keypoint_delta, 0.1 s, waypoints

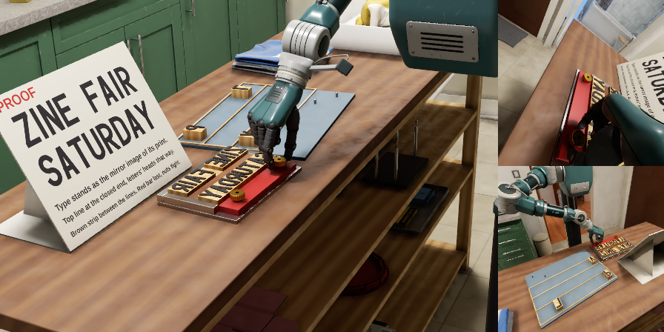R 28 626 1401, 0 100 0, -66 0 -75, 19, tips 15 23 124, 15 71 125, 6 44 67, -10 41 60, -21 39 55. Base. Camera 664, -2 41 91, 100 5 0

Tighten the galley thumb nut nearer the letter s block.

R499500500487499502512499497t500500500i500500500m500500506r500500504l500500503 B500500500
